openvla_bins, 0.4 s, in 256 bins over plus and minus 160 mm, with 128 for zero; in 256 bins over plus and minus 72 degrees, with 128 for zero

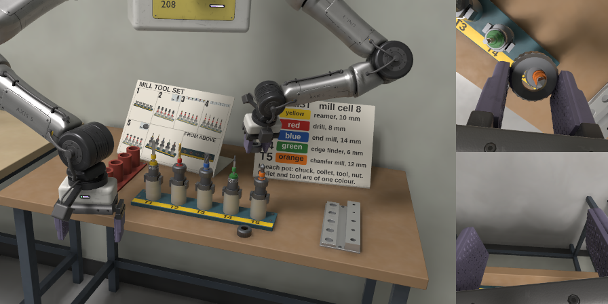R -260 150 905, -6 93 37, -100 -5 -4, 94. L 81 -19 1368, -17 70 70, 96 -6 28, 41. Base. Camera 736, 6 -92 -38

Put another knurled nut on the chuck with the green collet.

128 128 128 128 128 128 255 92 135 134 129 120 125 87 128 128 128
